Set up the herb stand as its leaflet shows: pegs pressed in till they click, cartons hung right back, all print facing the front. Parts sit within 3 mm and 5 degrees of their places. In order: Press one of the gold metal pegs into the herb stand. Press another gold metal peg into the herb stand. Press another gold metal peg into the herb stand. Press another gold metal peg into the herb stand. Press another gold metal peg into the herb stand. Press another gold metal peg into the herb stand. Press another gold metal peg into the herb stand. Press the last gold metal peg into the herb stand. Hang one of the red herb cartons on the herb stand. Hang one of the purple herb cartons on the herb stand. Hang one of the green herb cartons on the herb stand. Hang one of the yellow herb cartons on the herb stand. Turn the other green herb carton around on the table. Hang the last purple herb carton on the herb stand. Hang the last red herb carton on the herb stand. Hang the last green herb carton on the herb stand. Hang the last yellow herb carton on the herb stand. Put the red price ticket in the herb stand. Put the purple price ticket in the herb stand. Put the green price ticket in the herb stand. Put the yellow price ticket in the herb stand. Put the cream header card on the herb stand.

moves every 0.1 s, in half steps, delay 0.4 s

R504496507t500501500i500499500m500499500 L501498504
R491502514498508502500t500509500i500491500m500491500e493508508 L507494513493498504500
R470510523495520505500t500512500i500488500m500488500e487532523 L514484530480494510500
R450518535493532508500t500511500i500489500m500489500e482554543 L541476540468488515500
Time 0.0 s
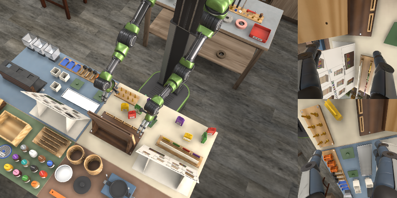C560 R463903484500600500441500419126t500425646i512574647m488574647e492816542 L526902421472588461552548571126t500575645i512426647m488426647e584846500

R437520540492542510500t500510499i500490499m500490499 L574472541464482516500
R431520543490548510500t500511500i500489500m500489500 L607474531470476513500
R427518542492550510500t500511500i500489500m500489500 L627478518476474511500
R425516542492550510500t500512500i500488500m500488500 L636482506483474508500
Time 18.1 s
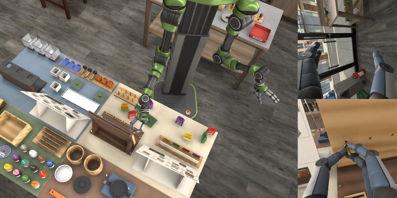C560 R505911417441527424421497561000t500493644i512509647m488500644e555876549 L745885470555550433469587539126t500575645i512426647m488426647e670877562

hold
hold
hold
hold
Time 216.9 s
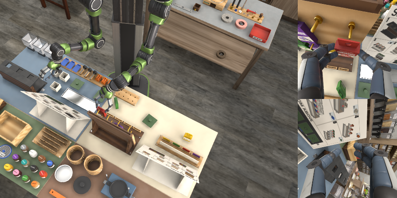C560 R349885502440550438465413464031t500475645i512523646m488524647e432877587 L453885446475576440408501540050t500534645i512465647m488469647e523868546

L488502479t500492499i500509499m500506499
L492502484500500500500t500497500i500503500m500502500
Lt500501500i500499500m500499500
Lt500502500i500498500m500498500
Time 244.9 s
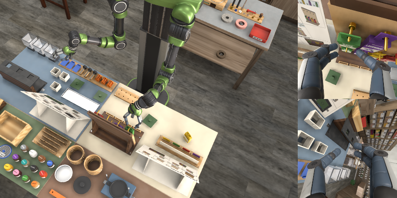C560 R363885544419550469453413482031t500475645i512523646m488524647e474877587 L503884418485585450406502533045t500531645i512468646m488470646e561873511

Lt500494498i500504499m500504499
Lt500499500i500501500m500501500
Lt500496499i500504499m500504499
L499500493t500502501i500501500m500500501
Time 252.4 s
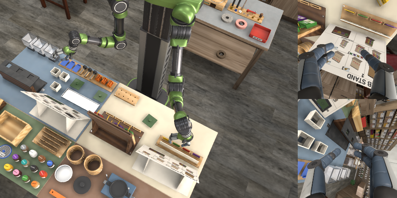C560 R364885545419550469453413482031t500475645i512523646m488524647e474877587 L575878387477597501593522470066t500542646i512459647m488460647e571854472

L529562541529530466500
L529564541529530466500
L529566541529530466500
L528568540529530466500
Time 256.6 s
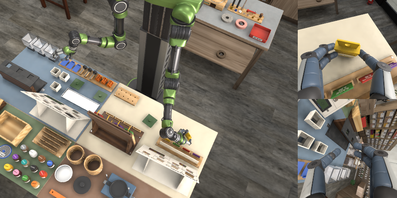C560 R364885545419550469453413482031t500475645i512523646m488524647e474877587 L604931418558570543559500419050t500534645i512464646m488469646e568867491

L477462514480462528500
L472468514478462529500
L470472515477462531500
L469476517476464529500
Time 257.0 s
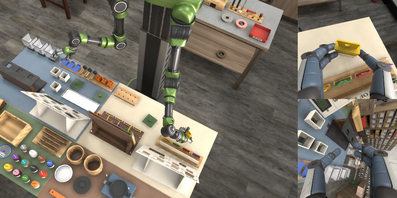C560 R364885545419550469453413482031t500475645i512523646m488524647e474877587 L602922418550575544565500424050t500534645i512465647m488469647e568867493

L464478518476464529500
L462482518476464529500
L459486518476462529500
L456488518476462529500
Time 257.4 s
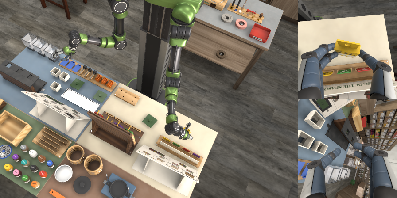C560 R364885545419550469453413482031t500475645i512523646m488524647e474877587 L597917420529586542579503439050t500534645i512465647m488469647e570868494

L453492518477462531500
L452494519477462531500
L449494519478462529500
L446496519478460529500
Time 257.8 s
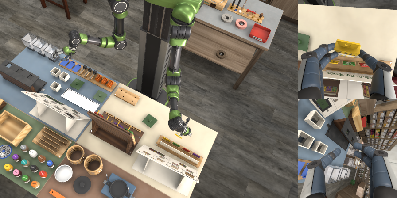C560 R364885545419550469453413482031t500475645i512523646m488524647e474877587 L591914422507594533589509455050t500534645i512465646m488469647e571870498

L443498519481460530500
L440498519481460530500
L438500519484460530500
L436498518486458531500
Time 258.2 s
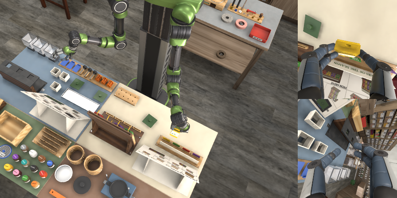C560 R364885545419550469453413482031t500475645i512523646m488524647e474877587 L583913424486597519594519472050t500534645i512465646m488469647e572872504

L435500519488458531500
L435500519488458531500
L432498519490458530500
L435498519493458530500
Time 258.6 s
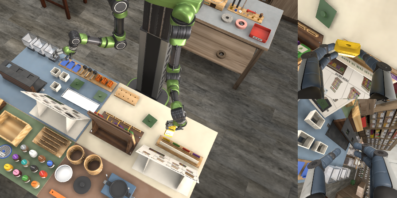C560 R364885545419550469453413482031t500475645i512523646m488524647e474877587 L573913426469595503594531490050t500534645i512465646m488469647e572874511

L452498514496470521500
hold
hold
hold
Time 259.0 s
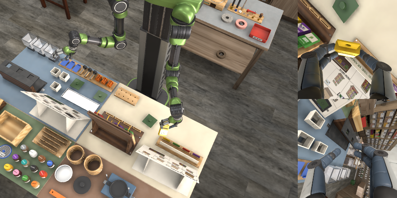C560 R364885545419550469453413482031t500475645i512523646m488524647e474877587 L562913429455588488588546509050t500534645i512465646m488470647e571875518

L501498501
hold
L489498506500492506500
L469498511498480516500
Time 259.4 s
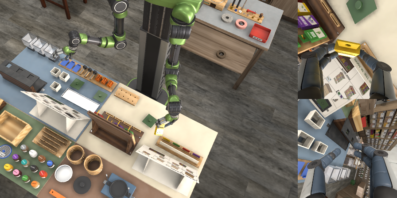C560 R364885545419550469453413482031t500475645i512523646m488524647e474877587 L556913430449584480582554519050t500534645i512465646m488470647e571876522

L449496516500468523500
L438496519500460528500
L430494521503456528500
L432494519503456528500
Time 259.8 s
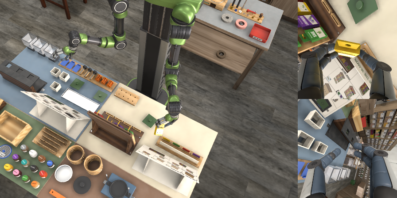C560 R364885545419550469453413482031t500475645i512523646m488524647e474877587 L555913430448583479581555520050t500534645i512465646m488470647e571876522

L432492519505456528500
L433490518508456528500
L433488518510456527500
L433486518512454527500
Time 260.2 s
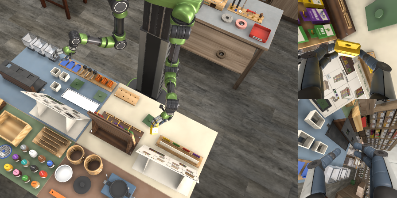C560 R364885545419550469453413482031t500475645i512523646m488524647e474877587 L545912432443575467566566536050t500534645i512465646m488470647e571877528

L435486519512456527500
L436484521515456527500
L438482519517456526500
L438482519518456524500
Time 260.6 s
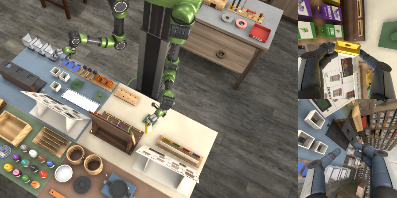C560 R364885545419550469453413482031t500475645i512523646m488524647e474877587 L534911434442568456545572552050t500534645i512465646m488470647e571877533

L436480518518456524500
L436476518520456523500
L436474518521456524500
L436472521521458524500
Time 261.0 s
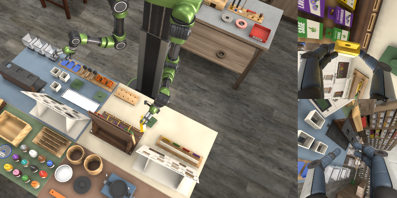C560 R364885545419550469453413482031t500475645i512523646m488524647e474877587 L523908436445564447520572566050t500534645i512465646m488470647e572877536

L435468519521458524500
L435466519522458523500
L435462519522458523500
L435462519525458523500
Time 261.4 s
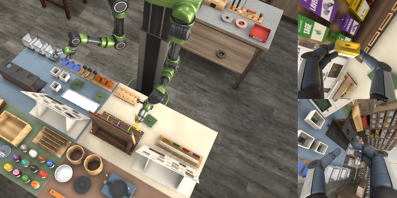C560 R364885545419550469453413482031t500475645i512523646m488524647e474877587 L513905439451564441494565575050t500534645i512465646m488470647e572877537

L435460519525460523500
L433458518524460524500
L435456516524460524500
L436458515524460524500
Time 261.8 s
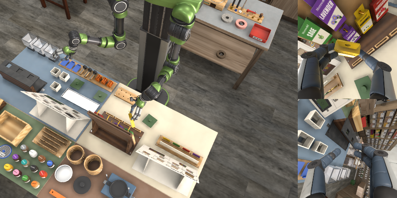C560 R364885545419550469453413482031t500475645i512523646m488524647e474877587 L503900441458565437468554578050t500534645i512465646m488470647e572877536

L436458512524460524500m500508497
L438460508524460524500
L441464505522458526500
L442468501522458526500
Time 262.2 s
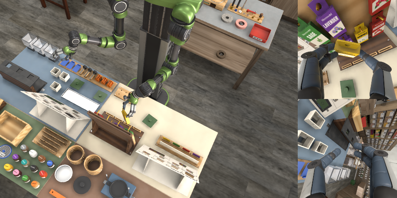C560 R364885545419550469453413482031t500475645i512523646m488524647e474877587 L492894443463569437445539574050t500534645i512465646m488470647e570877532

L445472495521458524500
L446476488520458526500
L451486478517462523500
L455494466513470516500
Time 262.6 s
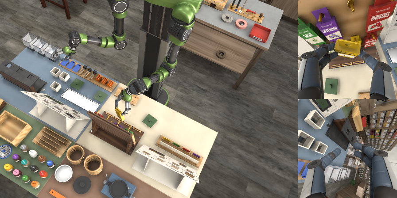C560 R364885545419550469453413482031t500475645i512523646m488524647e474877587 L482888444468572438425521563050t500534645i512465646m488469646e566876528

L465500464508480511500
L478500471
hold
L500500494
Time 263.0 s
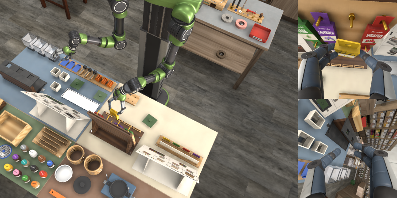C560 R363885545419550469453413482031t500475645i512523646m488524647e474877587 L473885442473575439411505546050t500534645i512465646m488469646e562876524

hold
hold
hold
L501498501
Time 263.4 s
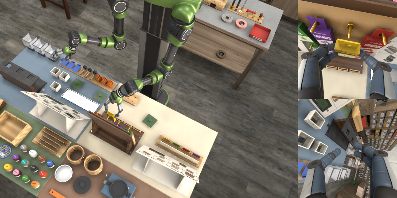C560 R363885545419550469453414482031t500475645i512523646m488524647e474877587 L469885437474575440408500540050t500534645i512465646m488469646e558875520

L500498500
L499500496503496497500
L497502491506494494500
L493502484506494494500
L490502479
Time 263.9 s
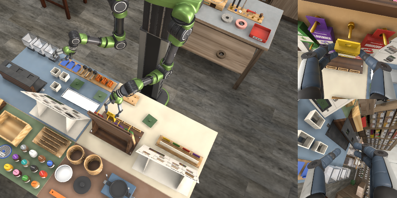C560 R363885545419550469453413482031t500475645i512523646m488524647e474877587 L470885437474575440408500540050t500534645i512465646m488469646e558875520

L489504477
L489502477t500492499i500509499m500506499
L493502484t500497500i500503500m500502500
L497500491t500501500i500499500m500499500
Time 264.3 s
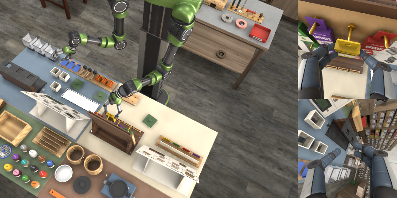C560 R364885545419550469453413482031t500475645i512523646m488524647e474877587 L469886435477577441407501537050t500534645i512465646m488469646e556874518

Lt500502500i500498500m500498500
Lt500503500i500497500m500496500
Lt500503500i500497500m500496500
hold
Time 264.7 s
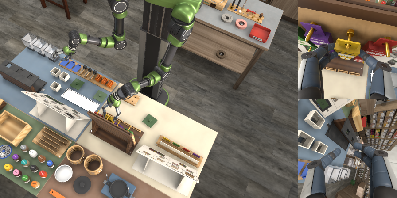C560 R363885545419550469453413482031t500475645i512523646m488524647e474877587 L467886432478578441407502537051t500535645i512464647m488469646e553873516

Lt500502500i500500499m500496500
L504498504i500501500
L513494521m500497501
L522490537t500496500i500504500m500504501
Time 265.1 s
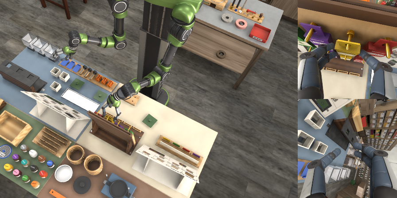C560 R364885545419550469453413482031t500475645i512523646m488524647e474877587 L467886432478578441407502537058t500538645i512461647m488466646e553873515

L522490537500498500500t500495500i500505500
L515492524500496500500t500495500i500505500m500505500
Lt500495500i500505500m500504500
Lt500498500i500501500m500502500
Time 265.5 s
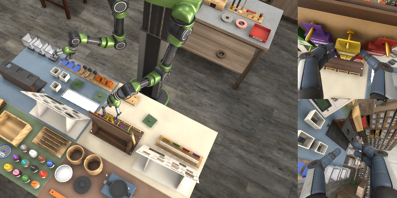C560 R363885545419550469453414482031t500475645i512523646m488524647e474877587 L467886433478578441407502537060t500539645i512462647m488462646e553873516

Lt500495499i500504499m500505499
Lt500495500i500505500m500505500
L501498501m500505500
Lt500496500i500504500m500504500
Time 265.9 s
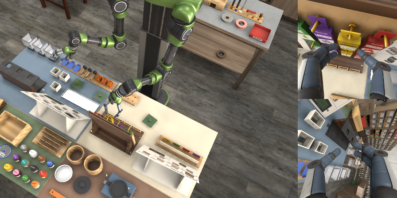C560 R364885545419550469453413482031t500475645i512523646m488524647e474877587 L469885437479578441407502536048t500533645i512467646m488468647e556874519

Lt500497500i500504500m500504500
Li500501500m500501500
Lt500495499i500504499m500504499
L501498499t500499500i500501500m500501500
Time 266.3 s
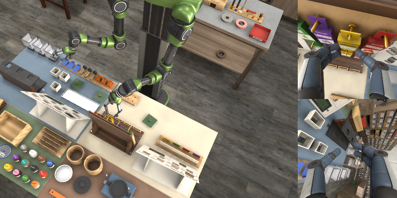C560 R363885545419550469453413482031t500475645i512523646m488524647e474877587 L469885437479578441407502535039t500528645i512472646m488473647e556874519

L499500493t500496499i500504499m500504499
L496502484t500501501i500501501m500499501
L493502479
L492502477t500502501
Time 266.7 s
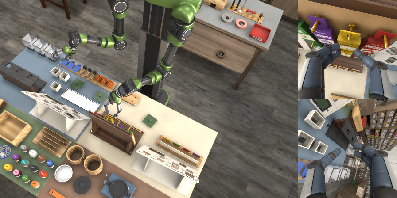C560 R363885545419550469453413482031t500475645i512523646m488524647e474877587 L469885437479578441407502535031t500524645i512475646m488476646e555874519

L493502482
L496502487
L499500493
hold
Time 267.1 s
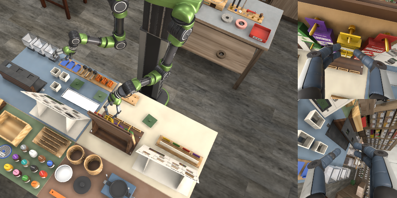C560 R364885545419550469453413482031t500475645i512523646m488524647e474877587 L468885434479578441407502536031t500524646i512476647m488476647e554874518

hold
L508496514
L518492530500498500500t500495500i500505500m500505500
L541492550501494501500m500506500
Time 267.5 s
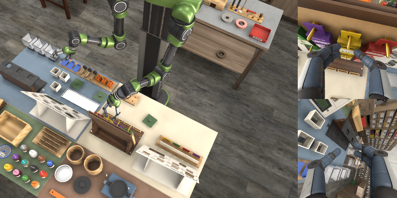C560 R363885545419550469453413482031t500475645i512523646m488524647e474877587 L467886432479578441407502535032t500525646i512476647m488476647e553873516

L563492559503486503500t500494500i500505500m500506500
L594500542504476504500t500498499i500501499m500502499
L619510515506466506500t500494498i500505498m500504498
L633522482506460506500t500498500i500503500m500502500
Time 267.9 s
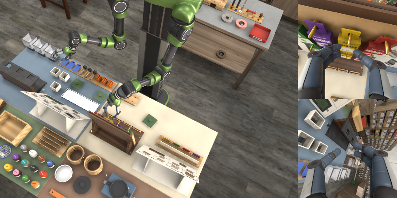C560 R363885545419550469453414482031t500475645i512523646m488524647e474877587 L468885434479578441406502535027t500522646i512478647m488478647e554874517

L636530462506458506500t500497500i500502500m500502500
L636534450504460504500t500495498i500503499m500505499
L635536446504460504500t500501500i500500501m500501500
L633538445504462504500i500500501m500499501
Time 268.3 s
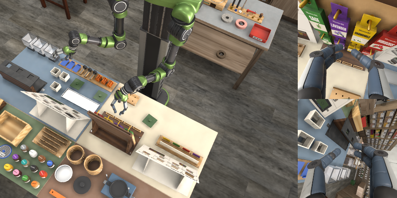C560 R364885545419550469453413482031t500475645i512523646m488524647e474877587 L483886440485579440403499523017t500517645i512483646m488483646e563876525

L633540445504462504500m500498501
L633542445501462504500
L633542445501460504500
L635540446501460504500
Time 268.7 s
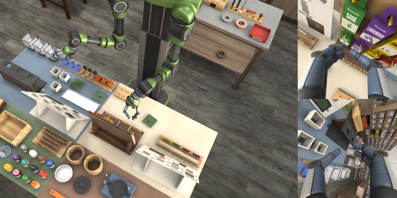C560 R364885545419550469453413482031t500475645i512523646m488524647e474877587 L504891433496580440400495501013t500515644i512484646m488486646e570877532

L633540448503460503500
L633538448504460504500
L635538446504460504500
L635536446503460506500
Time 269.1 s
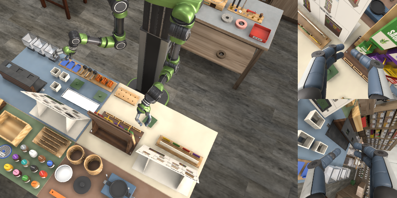C560 R364885545419550469453413482031t500475645i512523646m488524647e474877587 L526898424505581442402492480016t500517645i512484647m488484647e572877537

L636534445501460504500
L636534445501460504500
L636532445503460503500
L635534446503460503500
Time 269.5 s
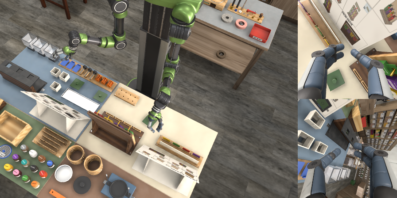C560 R364885545419550469453413482031t500475645i512523646m488524647e474877587 L547904416515583446409490460016t500517645i512484647m488484647e572877537

L636536448504462504500
L635540449503460506500
L632546452503460506500
L618556457503462506500
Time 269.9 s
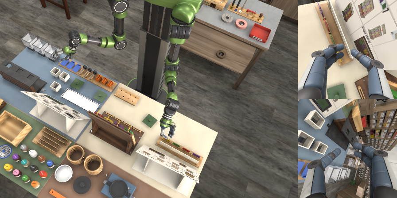C560 R364885545419550469453413482031t500475645i512523646m488524647e474877587 L569910408524584452420489441016t500517645i512484647m488484647e571877532

L599564464503464506500
L570570477501472504500
L541568485500482503500
L517552495500490500500
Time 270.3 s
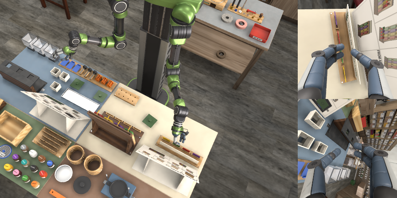C560 R364885545419550469453413482031t500475645i512523646m488524647e474877587 L590917400530586459435488425016t500517645i512484647m488484647e572876523

L507530499
L501512501
hold
hold
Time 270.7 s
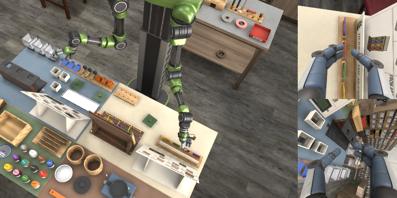C560 R364885545419550469453413482031t500475645i512523646m488524647e474877587 L601928396534588465447487416016t500517645i512484647m488484647e575875516

hold
hold
hold
L499498501
hold
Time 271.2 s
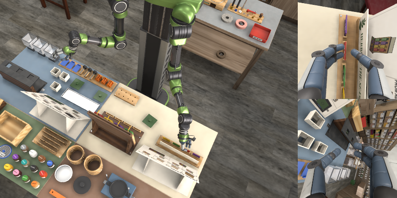C560 R364885545419550469453413482031t500475645i512523646m488524647e474877587 L602930396534587466448487415016t500517645i512484647m488484647e575875515

hold
hold
L501518504
L500536506
L500548506
L500544503
L500530503
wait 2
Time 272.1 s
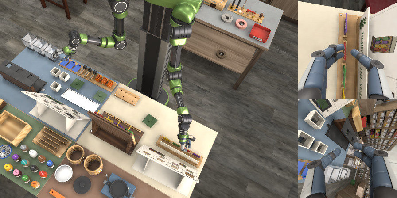C560 R364885545419550469453413482031t500475645i512523646m488524647e474877587 L601933396534587466448487415016t500517645i512484647m488484647e575875515

Lt500497501i500504500m500504500
Li500505500m500505500
Lt500496500i500505500m500505500
Lt500495500i500505500m500505500
